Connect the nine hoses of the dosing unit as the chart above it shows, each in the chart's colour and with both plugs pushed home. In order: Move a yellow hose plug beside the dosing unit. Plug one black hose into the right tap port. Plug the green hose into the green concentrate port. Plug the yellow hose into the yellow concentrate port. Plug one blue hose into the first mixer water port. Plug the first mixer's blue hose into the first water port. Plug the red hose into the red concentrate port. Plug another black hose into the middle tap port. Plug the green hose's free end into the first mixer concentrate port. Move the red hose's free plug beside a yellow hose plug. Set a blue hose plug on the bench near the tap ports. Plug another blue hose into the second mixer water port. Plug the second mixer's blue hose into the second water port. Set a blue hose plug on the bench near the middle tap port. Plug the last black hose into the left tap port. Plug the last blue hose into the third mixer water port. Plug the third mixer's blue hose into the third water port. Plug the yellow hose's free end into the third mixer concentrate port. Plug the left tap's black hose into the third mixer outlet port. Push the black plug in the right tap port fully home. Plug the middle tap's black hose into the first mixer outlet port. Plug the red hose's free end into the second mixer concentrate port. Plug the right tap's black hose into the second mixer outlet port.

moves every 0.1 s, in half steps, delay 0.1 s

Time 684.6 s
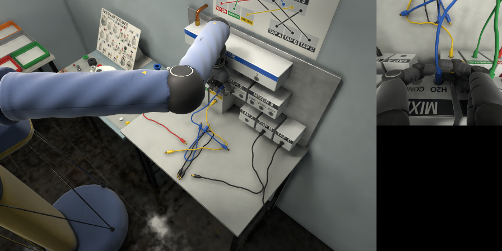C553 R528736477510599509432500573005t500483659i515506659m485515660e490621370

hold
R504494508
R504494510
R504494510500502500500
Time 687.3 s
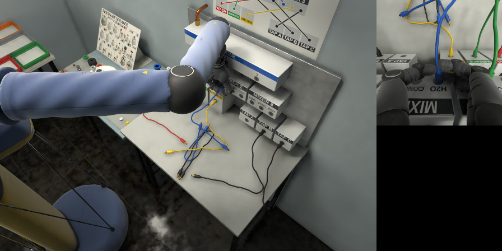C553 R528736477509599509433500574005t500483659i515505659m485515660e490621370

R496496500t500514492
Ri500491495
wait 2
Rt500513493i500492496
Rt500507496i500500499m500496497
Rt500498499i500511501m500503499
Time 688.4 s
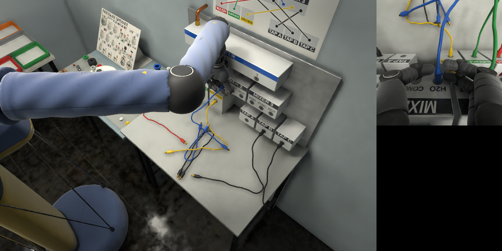C553 R528736477510599509433500574019t500478660i515518660m485520660e490621370

hold
hold
hold
R494488498
R492478494
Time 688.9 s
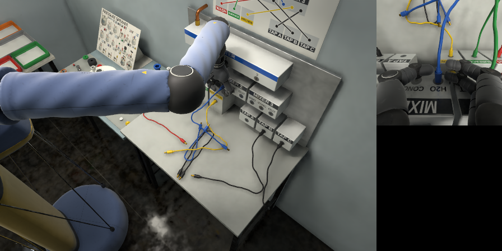C553 R528736477510599509433500574023t500477659i515522660m485522660e490621370

R494466488
R496462478500502500500
R501468460500508500500
R507478444498514502500
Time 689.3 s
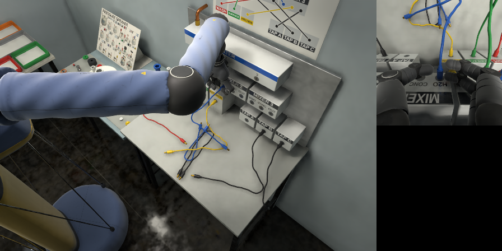C553 R527731474510599509433500574023t500477659i515522660m485522660e490619366

R511488434498516504500
R511494434498520504500
R507506438496526504500
R505512444496530504500e497506474
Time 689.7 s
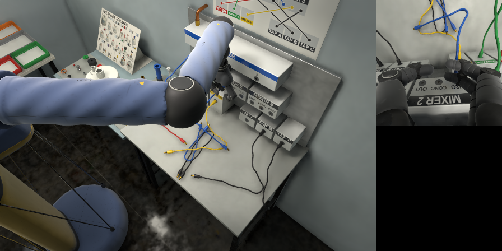C553 R530728461509599507442499582023t500477659i515522660m485522660e490618355

R503520454496532506500
R503522460496534506500e498502492
R501524464498534506500e500494496
R501522466498534504500
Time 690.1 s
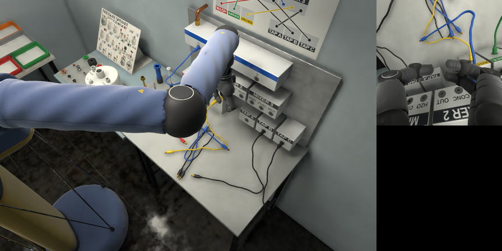C553 R531733451506600503463500593023t500477659i515522660m485522660e489619350

R501522464498534504500
R501522464498534506500
R503524464500534506500
R501526464500534506500
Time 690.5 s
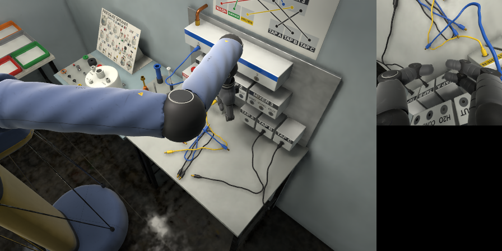C553 R532738443503600501488500599023t500477659i515522660m485522660e489620347

R501524464500534506500
R499526466500534506500
R499528468502534506500e496518484
R497532470502534508500
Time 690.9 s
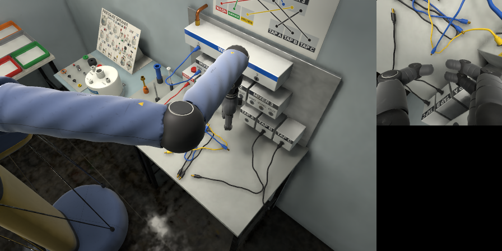C553 R533744435498600501513500599023t500477659i515522660m485522660e488624343

R496540476502532508500
R492550482504530510500
R490560490506528512500
R490564494506528512500
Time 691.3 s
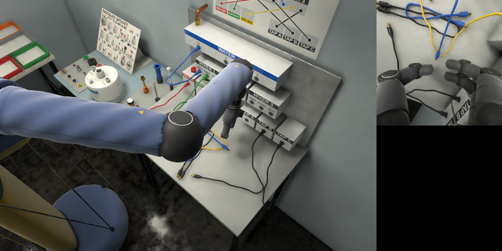C553 R533754430492600503537500593023t500477659i515522660m485522660e487630340

R490566498506526510500
R492562498508522510500
R494556498508514510500
R496546498506508508500e496530518
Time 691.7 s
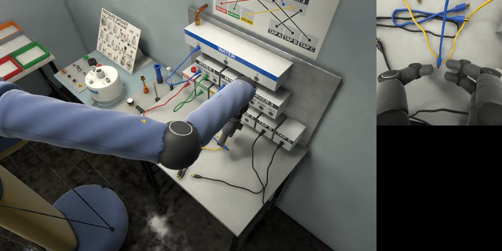C553 R531768430484598510554500584023t500477659i515522660m485522660e485639340

R496536500504502504500
R496524502504500502500
R496510500
hold
